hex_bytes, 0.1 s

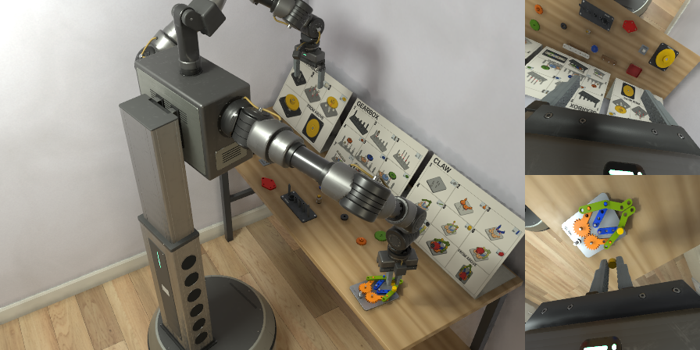R 378 1331 1075, 0 100 0, 100 0 8, 15. L 147 988 1734, 0 100 0, -66 0 75, 110. Base. Camera 1449, -1 64 77, 100 2 0

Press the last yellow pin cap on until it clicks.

81380680D7FE80188EFEC800800800800800800000800800800
